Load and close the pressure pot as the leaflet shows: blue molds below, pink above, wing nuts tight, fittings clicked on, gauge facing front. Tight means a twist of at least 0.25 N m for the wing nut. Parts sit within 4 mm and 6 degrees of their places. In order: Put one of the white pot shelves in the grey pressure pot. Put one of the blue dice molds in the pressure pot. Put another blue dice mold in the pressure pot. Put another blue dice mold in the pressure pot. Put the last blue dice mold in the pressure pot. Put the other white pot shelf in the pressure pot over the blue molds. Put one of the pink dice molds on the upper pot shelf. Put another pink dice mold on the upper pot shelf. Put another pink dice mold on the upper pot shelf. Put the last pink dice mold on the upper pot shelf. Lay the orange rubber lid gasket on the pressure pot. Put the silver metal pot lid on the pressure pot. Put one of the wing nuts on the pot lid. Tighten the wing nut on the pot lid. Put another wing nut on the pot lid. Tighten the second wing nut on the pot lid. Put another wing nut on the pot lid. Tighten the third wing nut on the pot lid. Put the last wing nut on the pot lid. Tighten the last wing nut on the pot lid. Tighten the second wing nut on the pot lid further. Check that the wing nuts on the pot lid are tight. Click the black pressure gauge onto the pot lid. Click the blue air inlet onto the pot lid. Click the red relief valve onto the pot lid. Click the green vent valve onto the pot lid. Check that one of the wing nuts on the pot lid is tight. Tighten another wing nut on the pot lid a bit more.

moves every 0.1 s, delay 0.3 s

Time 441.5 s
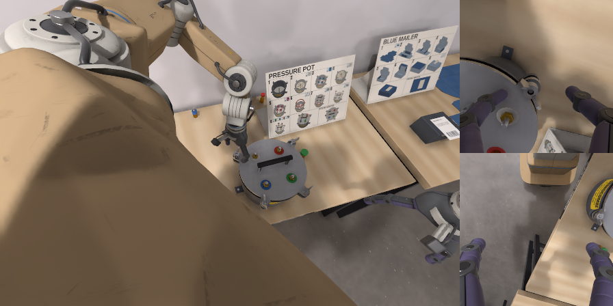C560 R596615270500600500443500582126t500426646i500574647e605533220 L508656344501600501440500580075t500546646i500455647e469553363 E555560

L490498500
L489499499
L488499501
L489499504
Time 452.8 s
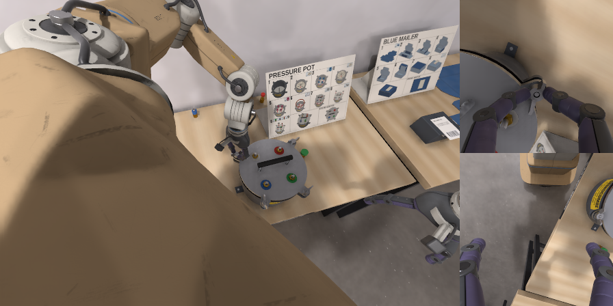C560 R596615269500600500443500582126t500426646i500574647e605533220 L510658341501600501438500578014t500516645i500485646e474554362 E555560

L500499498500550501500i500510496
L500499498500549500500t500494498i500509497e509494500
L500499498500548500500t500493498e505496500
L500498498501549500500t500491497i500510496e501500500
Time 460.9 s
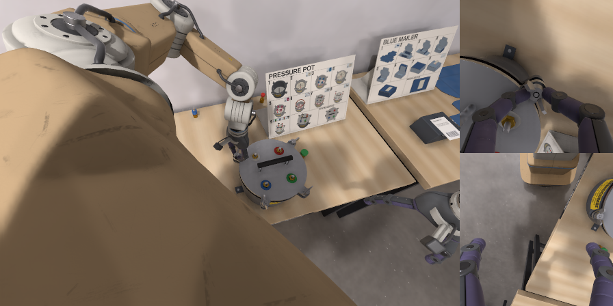C560 R596615269500600500443500582126t500426646i500574647e605533220 L510659341500600501445500584013t500515645i500485646e470559361 E555560

L499498498500550500500t500490496i500514494
L499499498501550500500i500513495
L499499498501551500500t500491496i500512495
L499499498500549500500
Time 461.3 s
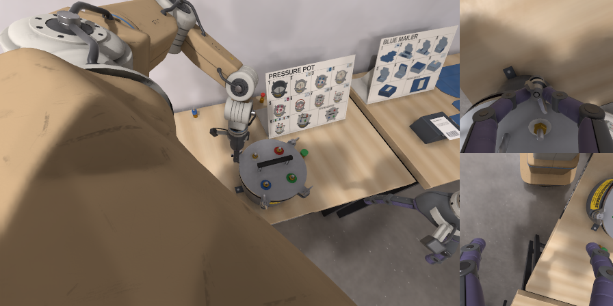C560 R596615269500600500443500582126t500426646i500574647e605533220 L510659341501600500517500599013t500515645i500486646e471557362 E555560

L499499499500549501500e508494501
L499499499500550500500t500490496e509493501
L499499499500549500500t500488495i500514494
L500499498500550500500i500516493
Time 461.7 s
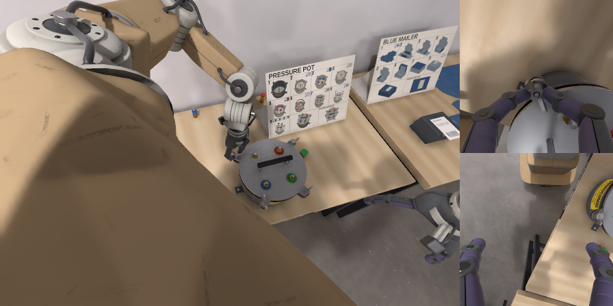C560 R596615269500600500443500582126t500426646i500574647e605533220 L510659341501600500579500561014t500516645i500486646e473556362 E555560

L500499499500551500500t500488495
L499498499500550500500t500488495
L499498499501550500500i500517493
L500498499501550500500
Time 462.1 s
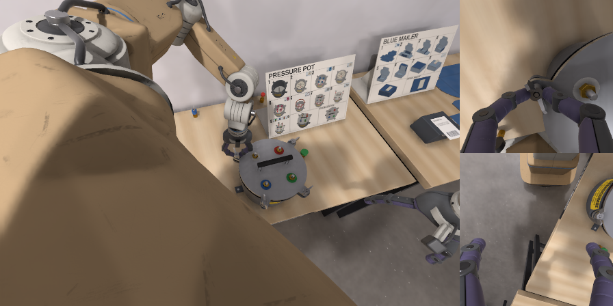C560 R596615270500600500443500582126t500426646i500574647e605533220 L510659341500600499598500482013t500515645i500486646e476552363 E555560

L500498499500549500500
L500498498500548500500
L500498498500539500500
L499498498500528500500
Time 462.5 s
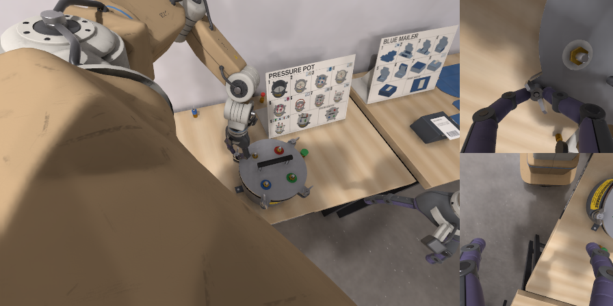C560 R596615270500600500443500582126t500426646i500574647e605533220 L510659341500600500567500425013t500515645i500486646e477551363 E555560

L499498498500515500500
hold
L500498499500501500500
Li500516494
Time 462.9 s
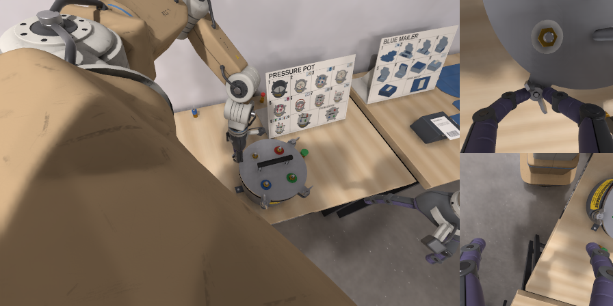C560 R596615270500600500443500582126t500426646i500574647e605533220 L510659341499600500515500401013t500515645i500485646e479549363 E555560

hold
L499498498500499500500t500491497i500512496
L499497498500496500500t500497499i500504498
L499495499500489500500t500501500i500499500
L500494499500474500500t500503500i500497500
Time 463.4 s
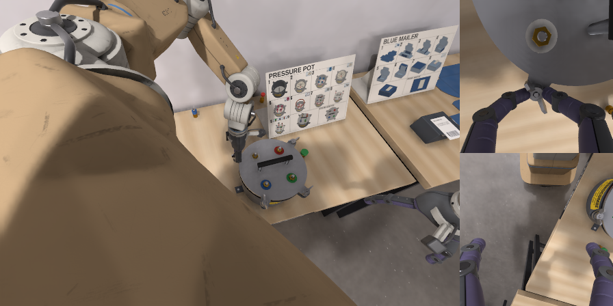C560 R596615270500600500443500582126t500426646i500574647e605533220 L510659341499600500510500400013t500515645i500485646e479549363 E555560

L500494498500459500500t500505500i500495500
L499496498500452500500t500518500i500483500
L499498499500450500500t500519500i500481500
L500499499501450500500t500514500
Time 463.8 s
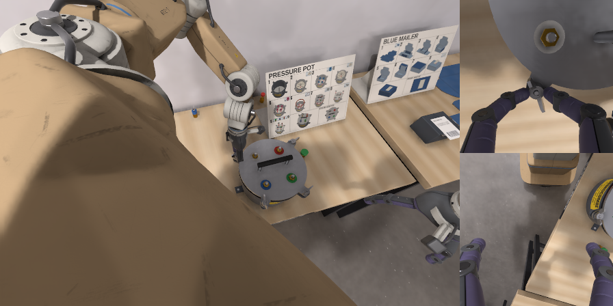C560 R596615270500600500443500582126t500426646i500574647e605533220 L510658341500600500530500405017t500517645i500483646e477549363 E555560

L500499498501449500500i500492500
L500498498500449500500
L500498499500450500500
L500498498500451500500
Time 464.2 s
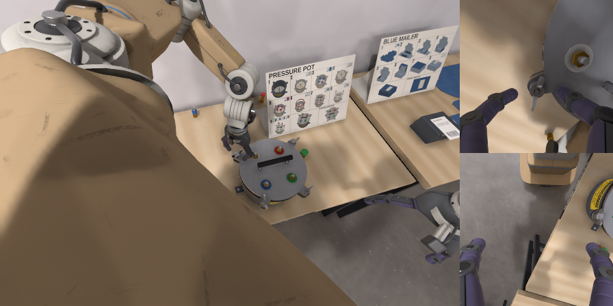C560 R596615270500600500443500582126t500426646i500574647e605533220 L510657341500600499585500448053t500536645i500466646e475552363 E555560

L499498498500450500500
L499499498500451500500e499502499
L500499499501450500500
L501498499501450500500
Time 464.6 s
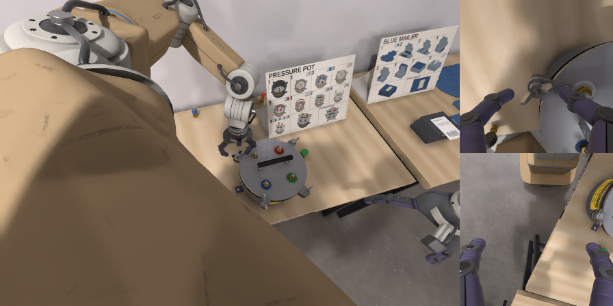C560 R596615270500600500443500582126t500426646i500574647e605533220 L510657341500600499596500529057t500537646i500463646e472555363 E555560

L500498498500450500500
L499498498500451500500
L499498498500450500500
L500499499500450500500
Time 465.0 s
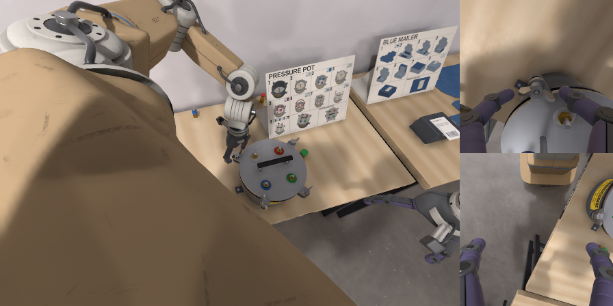C560 R596616270500600500443500582126t500426646i500574647e605534220 L510657341501600500550500587057t500537646i500463646e471557362 E555560

L500499499500451500500e500503499
L500500499500450500500e501502499
L500501498500450500500
L500501498500450500500
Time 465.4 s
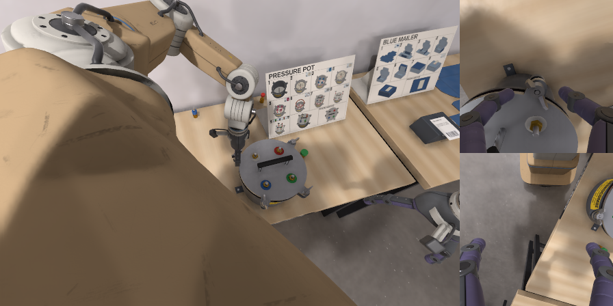C560 R596615270500600500443500582126t500426646i500574647e605533220 L510658341500600500479500598057t500537646i500463646e470559361 E555560

L500501499501453500500
L499501499501461500500
L499501498500471499500
L500500498500484499500
